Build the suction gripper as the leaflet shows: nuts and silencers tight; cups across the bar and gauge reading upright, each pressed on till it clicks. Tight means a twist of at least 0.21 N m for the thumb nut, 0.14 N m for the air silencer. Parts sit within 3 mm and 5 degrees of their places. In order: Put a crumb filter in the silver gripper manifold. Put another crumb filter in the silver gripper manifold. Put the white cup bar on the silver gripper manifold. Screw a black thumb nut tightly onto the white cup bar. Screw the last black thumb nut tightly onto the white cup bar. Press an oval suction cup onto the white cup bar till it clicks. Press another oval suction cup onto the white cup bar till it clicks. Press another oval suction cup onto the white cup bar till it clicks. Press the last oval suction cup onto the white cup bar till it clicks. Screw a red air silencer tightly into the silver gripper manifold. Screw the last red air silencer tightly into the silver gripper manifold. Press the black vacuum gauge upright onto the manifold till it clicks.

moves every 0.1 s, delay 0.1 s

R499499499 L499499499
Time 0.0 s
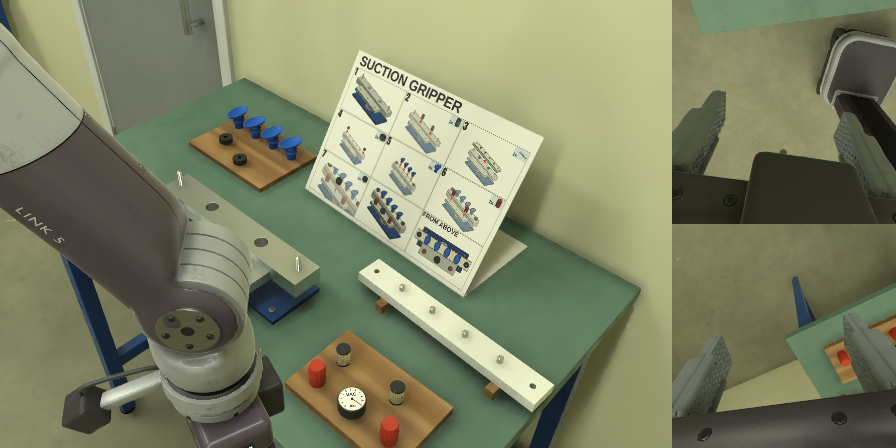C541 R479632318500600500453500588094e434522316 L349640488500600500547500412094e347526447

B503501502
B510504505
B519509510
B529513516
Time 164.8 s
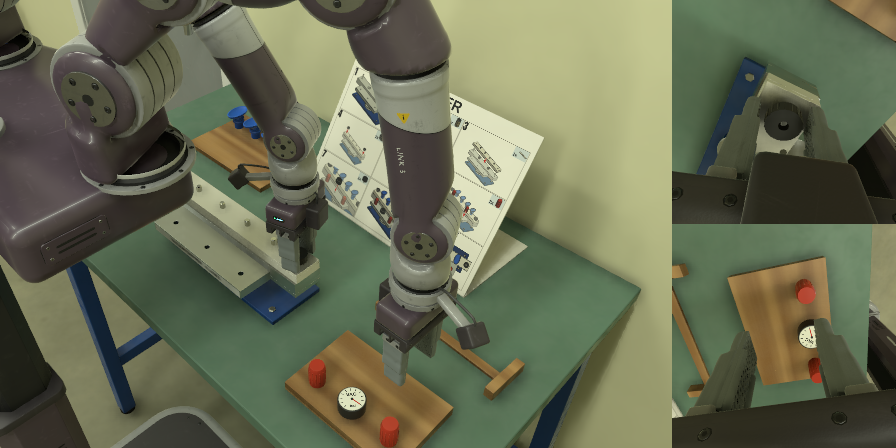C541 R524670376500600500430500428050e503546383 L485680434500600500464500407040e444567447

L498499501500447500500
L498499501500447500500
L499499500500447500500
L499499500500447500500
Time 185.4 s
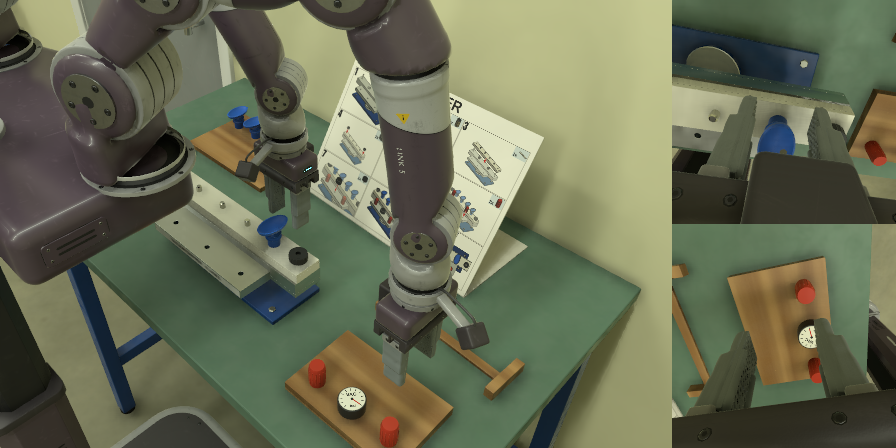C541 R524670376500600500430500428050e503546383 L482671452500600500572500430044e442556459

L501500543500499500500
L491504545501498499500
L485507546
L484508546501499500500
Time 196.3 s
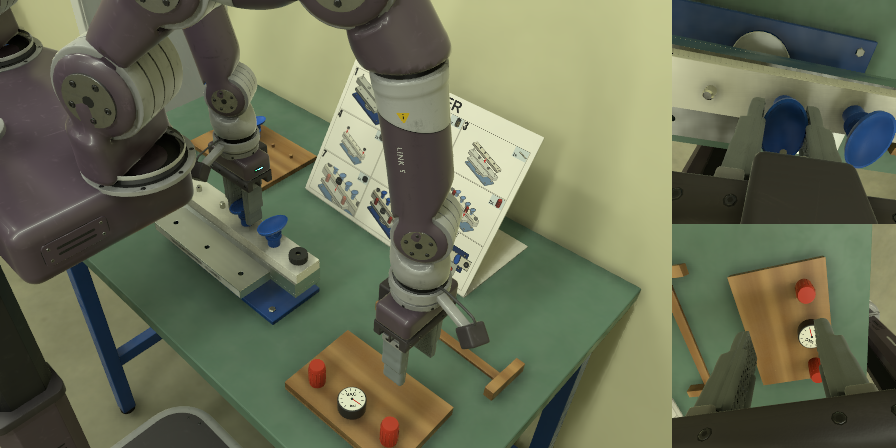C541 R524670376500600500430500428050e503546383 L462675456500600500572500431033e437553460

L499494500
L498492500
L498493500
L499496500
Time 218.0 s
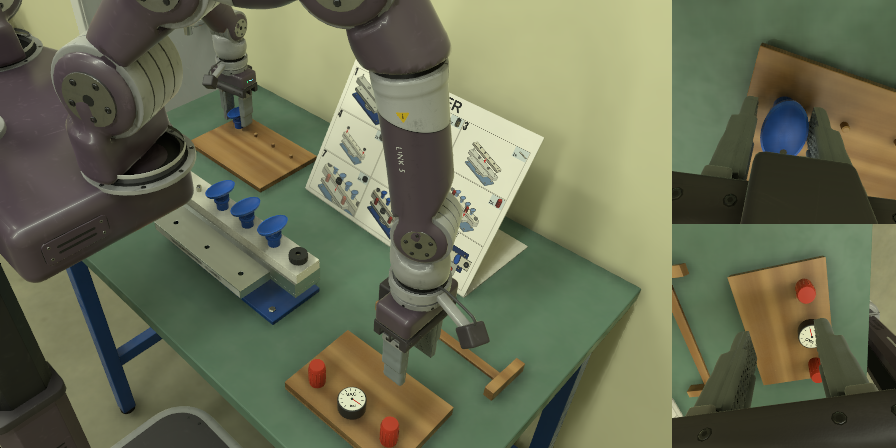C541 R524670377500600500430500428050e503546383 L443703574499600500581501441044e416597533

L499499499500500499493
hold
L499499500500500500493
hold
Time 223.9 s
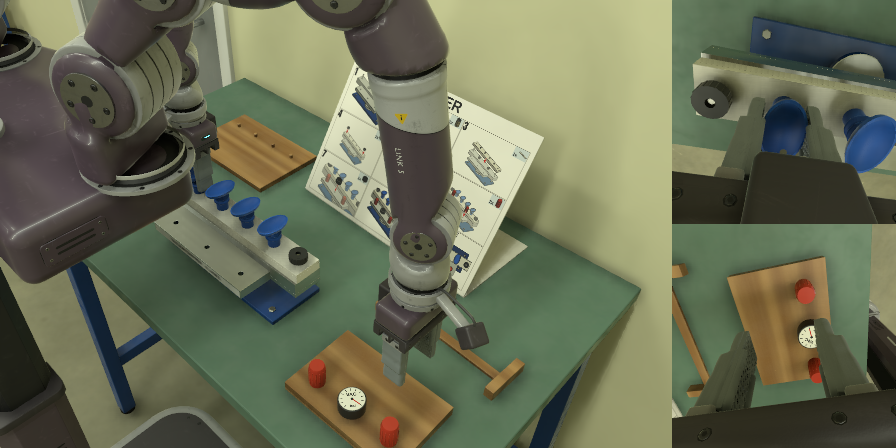C541 R524670376500600500430500428050e503546383 L439676479500600501572500431033e433549478

L499499500
L499498500
L499497500
hold
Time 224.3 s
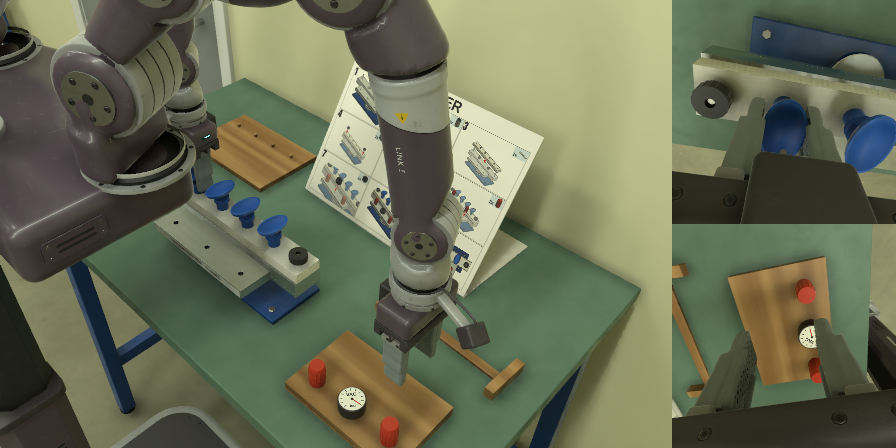C541 R524670377500600500430500428050e503546383 L439676479500600500572500431033e433549478

hold
L499498500500500500514
L499498500500500500512
hold
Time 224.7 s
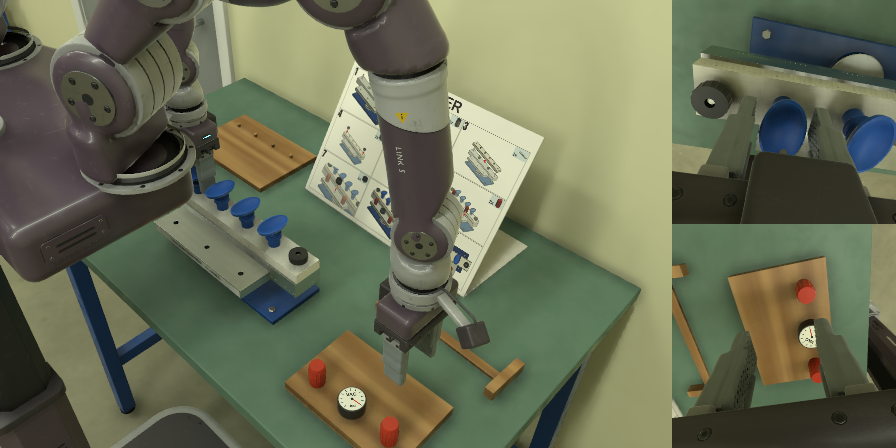C541 R524670376500600500430500428050e503546383 L439676479500600500572500431046e433549479

hold
L499498501
L501496503
L503492505
L504489506
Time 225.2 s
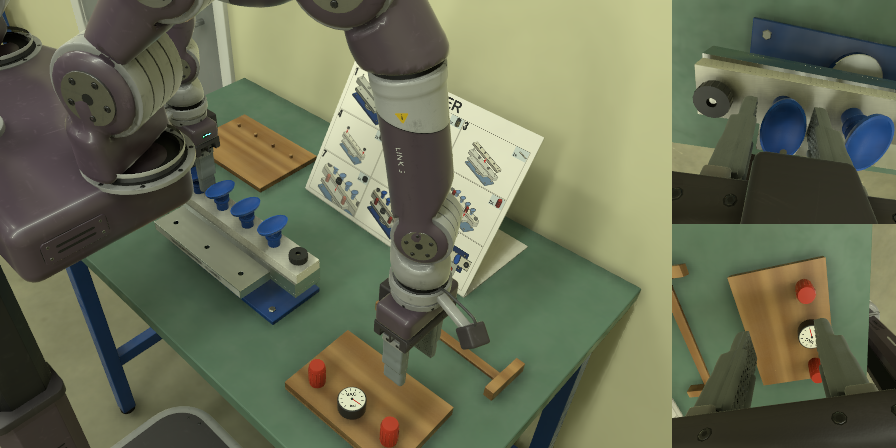C541 R524670376500600500430500428050e503546383 L439675480500600500572500431045e433548479

L506487508
L507486511
L506483516
L503481521
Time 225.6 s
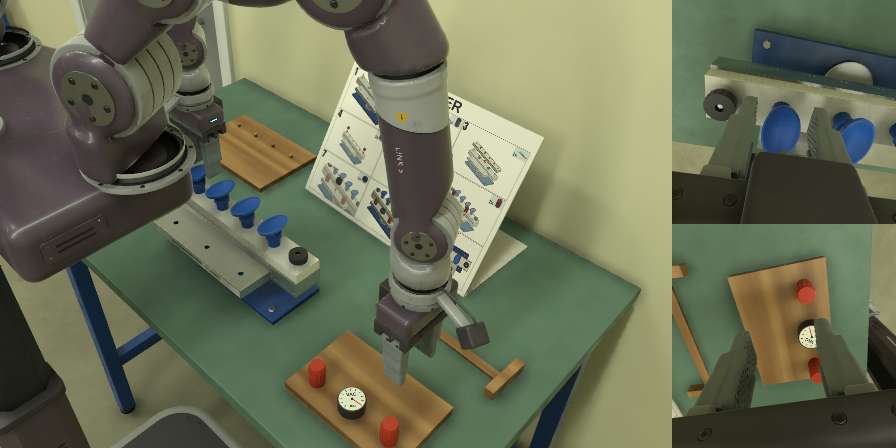C541 R524670376500600500430500428050e503546383 L442670483500600500572500431045e431544481

L495486527
L485493531
L478496534
L475496534
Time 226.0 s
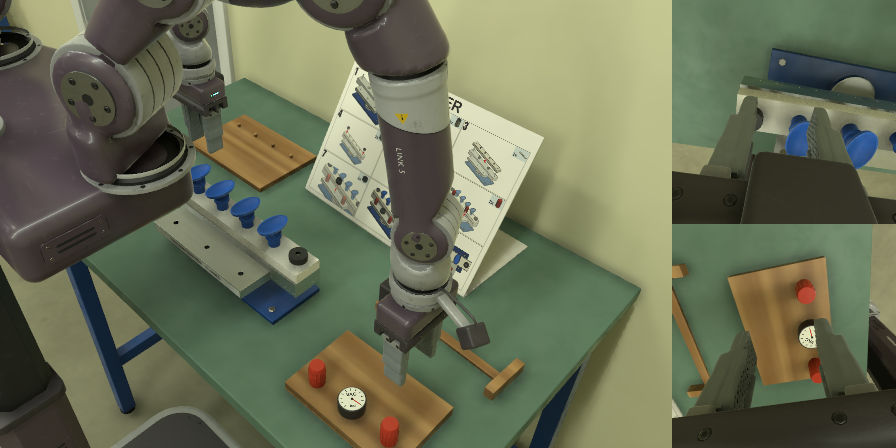C541 R524670376500600500430500428050e503546383 L441664494500600500572500431045e426539489

L475496533
L476496533
L475496532
L474496532
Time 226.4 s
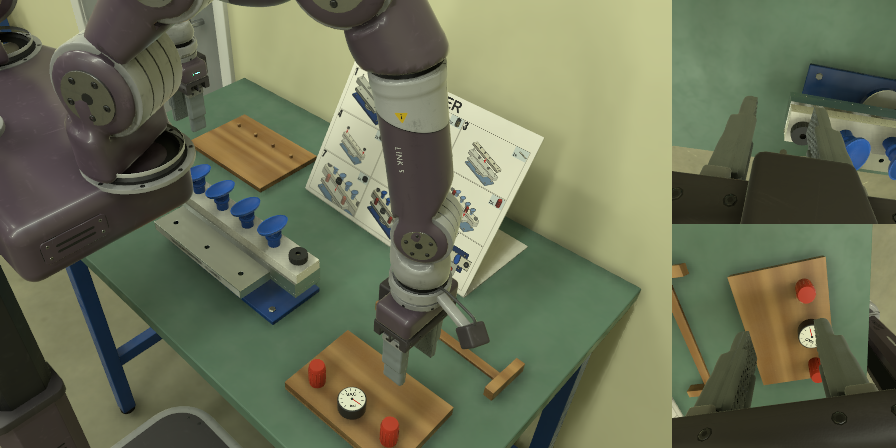C541 R524670377500600500430500428050e503546383 L431663509500600500572500431045e418537501

L475496532
L476496532
L478497530
L480498525
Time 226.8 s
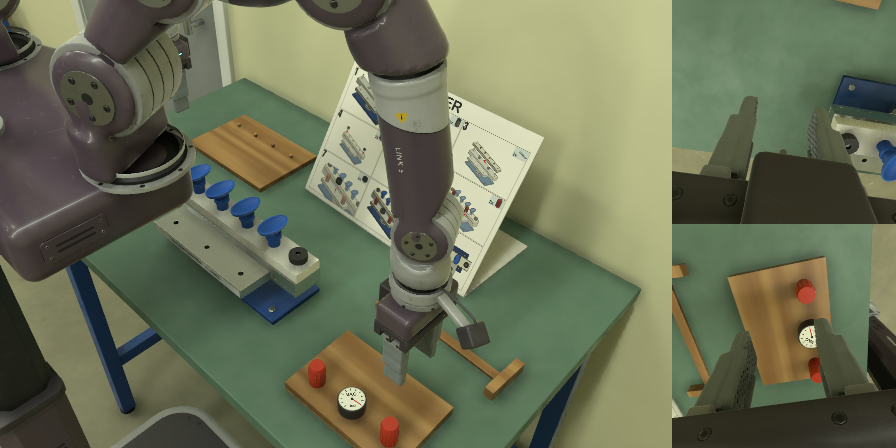C541 R524670376500600500430500428050e503546383 L421661522500600500572500431045e409536510

L484499519
L489499513
L494499506
L497499502
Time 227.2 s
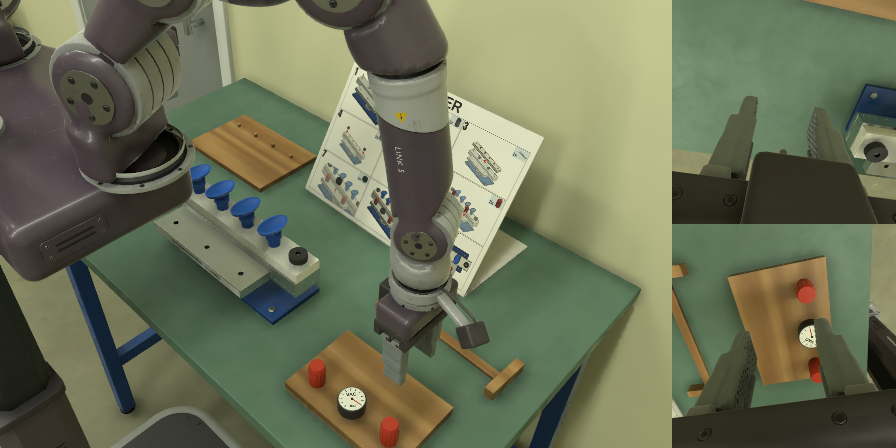C541 R524670377500600500430500428050e503546383 L415660531500600500572500431045e404536515

hold
hold
hold
R499499501
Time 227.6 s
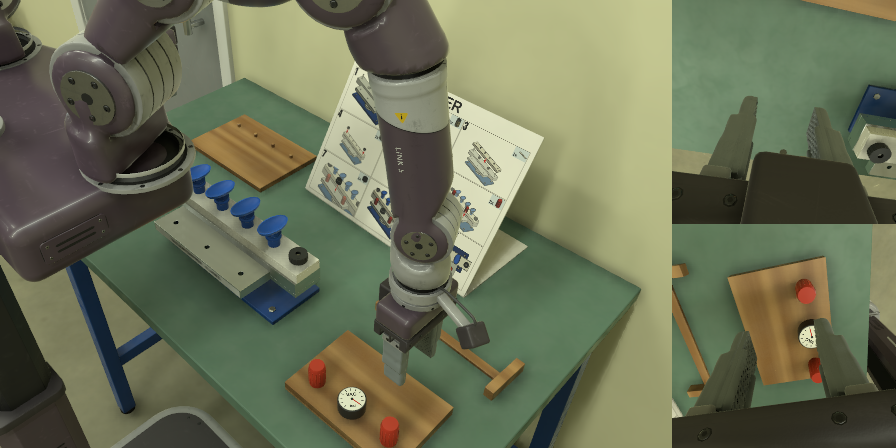C541 R524670377500600500430500428050e503546383 L414660531500600500572500431045e403536515

R500499502 B498500500
R501499502 B496500500
R502499502 B495500500
R503499504 B494500500
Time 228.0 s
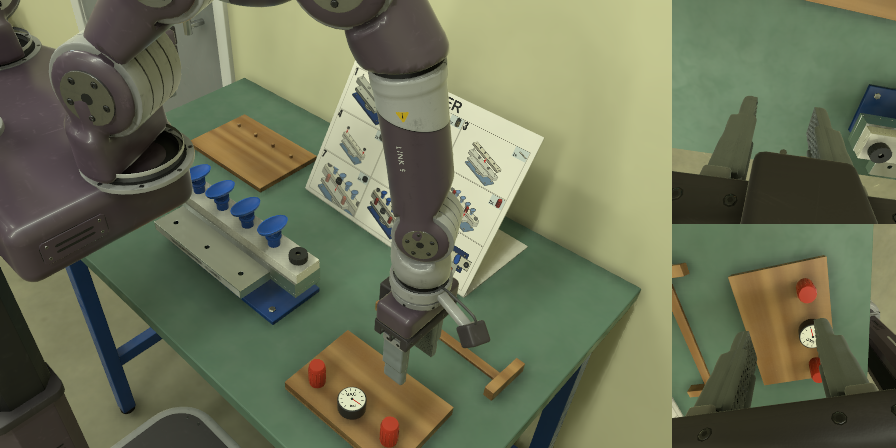C541 R524670377500600500430500428050e502546383 L414660531500600500572500431045e403536514

R504499505 B493500500
R504499506 B492500500
R505499507 B490500500
R506499508 B489500500
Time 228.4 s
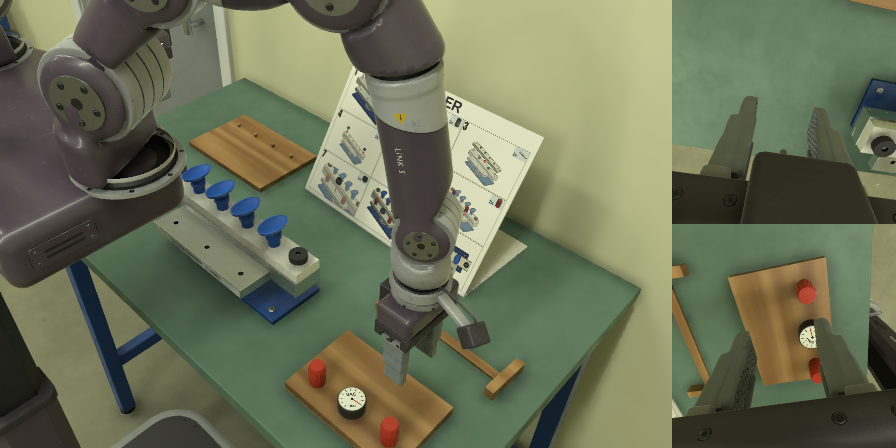C541 R524670377500600500430500428050e501547383 L412660529500600500572500431045e401536512

R506498508 B488500500
R507499509 B487500499
R508499510 B487500499
R509499510 B486500500
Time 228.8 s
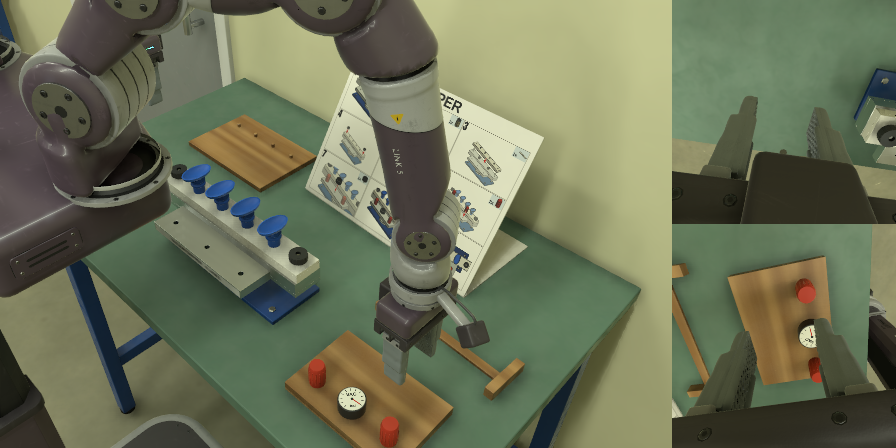C541 R524670377500600500430500428050e499547382 L408660525500600500572500431045e397536508

R510499511 B485500500
R510499511 B484500500
R509499511 B484500500
R509499511 B484500500
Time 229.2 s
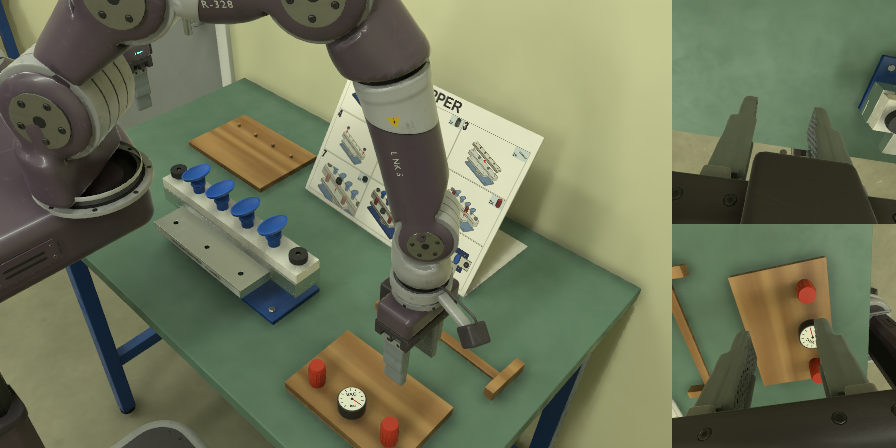C541 R524670377500600500430500428050e497548381 L404660521500600500572500431045e393536504

R511498511 B483500500
R511499512 B483500500
R510499512 B483500499
R510499512 B483500499
